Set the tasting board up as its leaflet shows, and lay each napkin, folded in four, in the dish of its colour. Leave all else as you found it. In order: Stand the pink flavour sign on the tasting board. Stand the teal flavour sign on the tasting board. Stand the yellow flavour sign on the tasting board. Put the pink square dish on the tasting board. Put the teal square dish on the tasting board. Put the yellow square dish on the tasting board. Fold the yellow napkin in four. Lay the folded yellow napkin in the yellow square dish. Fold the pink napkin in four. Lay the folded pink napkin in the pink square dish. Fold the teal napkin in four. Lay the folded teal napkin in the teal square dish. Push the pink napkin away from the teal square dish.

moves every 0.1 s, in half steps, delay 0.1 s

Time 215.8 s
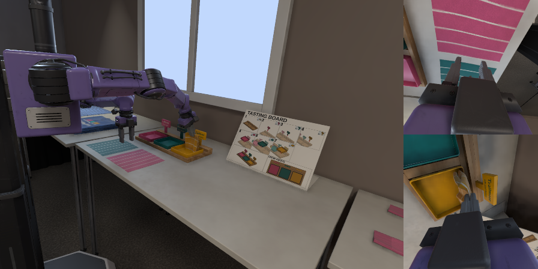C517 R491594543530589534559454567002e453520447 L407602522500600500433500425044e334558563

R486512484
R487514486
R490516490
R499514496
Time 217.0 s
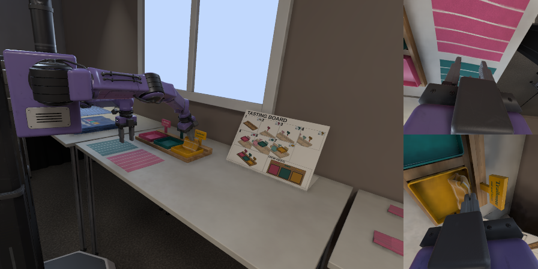C517 R491600543529589534559455567002e452524448 L407602522500600500433500425044e334558563

hold
hold
hold
hold
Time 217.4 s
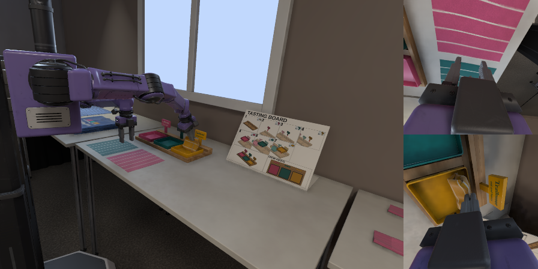C517 R491600543530589534559455567002e452524449 L407602522500600500433500425044e334558563

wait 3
R500494498
R497486497
R497474495502500498500e516480486
R494466493
R492458491
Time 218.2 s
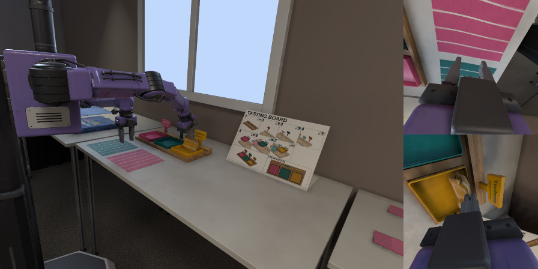C517 R491598543530589535558454567002e453522448 L407602522500600500433500425044e334558563

R490454492502498498500
R495452497502498498500
R505456505503500497500
R516468517
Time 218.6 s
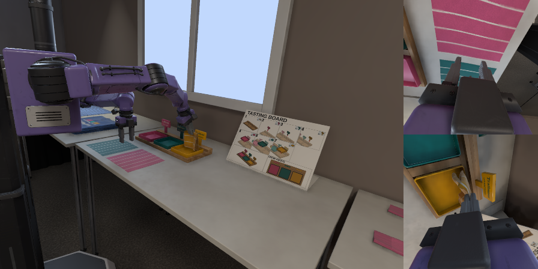C517 R490590542531588536557452567002e456516445 L407602522500600500433500425044e334557563

R522482528
R522502528
R519516523
R513522512
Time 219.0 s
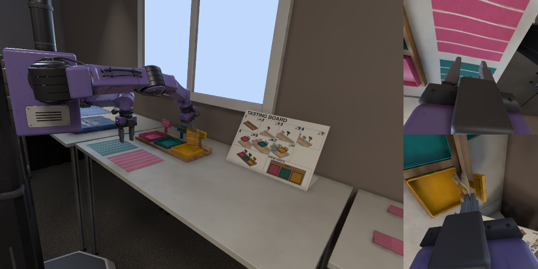C517 R493587546531588536558452566002e453517448 L407602522500600500433500425044e334557563

R505518505
R502510500
hold
hold
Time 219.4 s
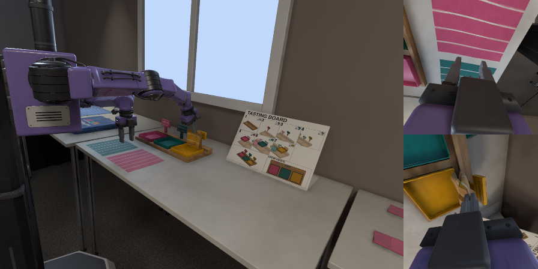C517 R494590547532587537558452566002e451521450 L407602522500600500433500425044e334557563

hold
hold
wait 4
R497502497
R497504495
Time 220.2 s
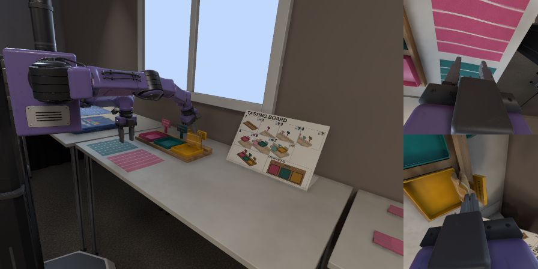C517 R494590547532587537558452566002e451521450 L407602522500600500433500425044e334557563

R492510490
R489514488
R487522486498500500500
R489524488498500502500
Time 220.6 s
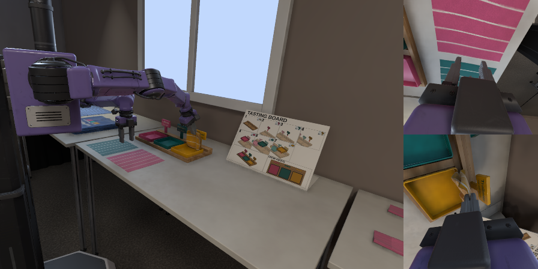C517 R493592545532587537557451566002e452520448 L407602522500600500433500425044e334557563

R492520491
R495514495498500502500
hold
hold
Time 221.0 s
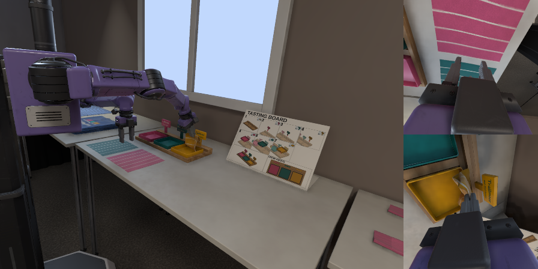C517 R492595544531588536558453566002e453520448 L407602522500600500433500425044e334557563

hold
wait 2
R500496502
R500490502
R503482503502500498500
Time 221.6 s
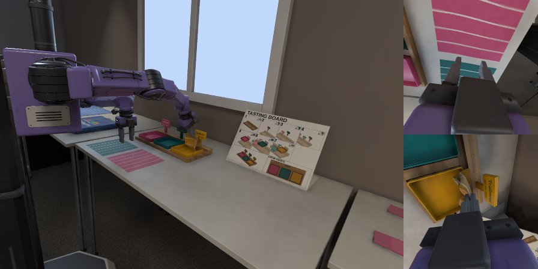C517 R492595544531588535558453566002e453521448 L407602522500600500433500425044e334557563

R503474503
R508468507
R511468512502500500500
R514480519
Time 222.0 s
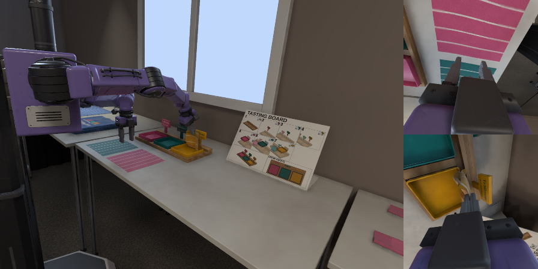C517 R492591545532588536558452566002e453519448 L407602522500600500433500425044e334557563

R515496523
R514512516
R508522507
R502524500
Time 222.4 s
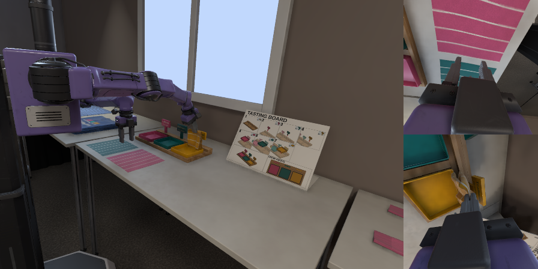C517 R495590548531588536558452566002e449522451 L407602522500600500433500425044e334557563

R502520498
R502510500
hold
hold
